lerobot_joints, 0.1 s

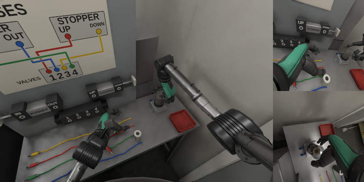R joints 44 14 -38 68 27 -108 144, 530 -153 115, 19 37 -91, -43 -80 -42, 72, tips 15 3 124, 24 90 125, 6 90 125, -10 40 66, -22 39 59. L joints -28 13 -24 130 -18 -43 83, 365 50 150, 40 -64 -65, -85 -53 0, 66, tips 15 -6 124, 24 -88 126, 6 -87 125, -10 -40 66, -22 -39 59. Torso joints 462. Base. Head -2 47. Camera 80 -2 641, 68 -2 -73, -3 -100 0
{"right_j1.pos": 43.6, "right_j2.pos": 13.6, "right_j3.pos": -37.7, "right_j4.pos": 67.6, "right_j5.pos": 27.0, "right_j6.pos": -108.3, "right_j7.pos": 144.1, "right_grip.pos": 75, "right_thumb_x.pos": 15.1, "right_thumb_y.pos": 3.3, "right_thumb_z.pos": 124.5, "right_index_x.pos": 23.7, "right_index_y.pos": 89.9, "right_index_z.pos": 125.5, "right_middle_x.pos": 6.3, "right_middle_y.pos": 89.8, "right_middle_z.pos": 125.3, "right_ring_x.pos": -10.3, "right_ring_y.pos": 40.0, "right_ring_z.pos": 65.9, "right_little_x.pos": -21.7, "right_little_y.pos": 39.5, "right_little_z.pos": 59.2, "left_j1.pos": -28.0, "left_j2.pos": 13.3, "left_j3.pos": -23.6, "left_j4.pos": 130.1, "left_j5.pos": -17.6, "left_j6.pos": -42.7, "left_j7.pos": 82.9, "left_grip.pos": 69, "left_thumb_x.pos": 15.1, "left_thumb_y.pos": -6.3, "left_thumb_z.pos": 124.3, "left_index_x.pos": 23.7, "left_index_y.pos": -87.5, "left_index_z.pos": 125.5, "left_middle_x.pos": 5.9, "left_middle_y.pos": -87.4, "left_middle_z.pos": 125.3, "left_ring_x.pos": -10.4, "left_ring_y.pos": -40.3, "left_ring_z.pos": 66.1, "left_little_x.pos": -21.7, "left_little_y.pos": -38.6, "left_little_z.pos": 59.4, "t1.pos": 462.1, "forward.pos": 0.0, "left.pos": 0.0, "turn_left.pos": 0.0, "pan.pos": -1.9, "tilt.pos": 46.9}

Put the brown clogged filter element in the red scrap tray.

{"right_j1.pos": 43.3, "right_j2.pos": 12.9, "right_j3.pos": -36.6, "right_j4.pos": 67.2, "right_j5.pos": 26.6, "right_j6.pos": -108.9, "right_j7.pos": 147.7, "right_grip.pos": 75, "right_thumb_x.pos": 15.1, "right_thumb_y.pos": 3.2, "right_thumb_z.pos": 124.5, "right_index_x.pos": 23.6, "right_index_y.pos": 89.5, "right_index_z.pos": 125.5, "right_middle_x.pos": 6.2, "right_middle_y.pos": 90.0, "right_middle_z.pos": 125.3, "right_ring_x.pos": -10.3, "right_ring_y.pos": 40.1, "right_ring_z.pos": 66.1, "right_little_x.pos": -21.5, "right_little_y.pos": 39.5, "right_little_z.pos": 58.5, "left_j1.pos": -28.0, "left_j2.pos": 13.3, "left_j3.pos": -23.7, "left_j4.pos": 130.1, "left_j5.pos": -17.6, "left_j6.pos": -42.7, "left_j7.pos": 82.9, "left_grip.pos": 69, "left_thumb_x.pos": 15.2, "left_thumb_y.pos": -5.8, "left_thumb_z.pos": 124.2, "left_index_x.pos": 23.8, "left_index_y.pos": -87.5, "left_index_z.pos": 125.6, "left_middle_x.pos": 6.0, "left_middle_y.pos": -87.3, "left_middle_z.pos": 125.3, "left_ring_x.pos": -10.5, "left_ring_y.pos": -40.4, "left_ring_z.pos": 66.2, "left_little_x.pos": -21.5, "left_little_y.pos": -38.6, "left_little_z.pos": 59.3, "t1.pos": 462.1, "forward.pos": 0.0, "left.pos": 0.1, "turn_left.pos": 0.0, "pan.pos": -2.0, "tilt.pos": 46.9}
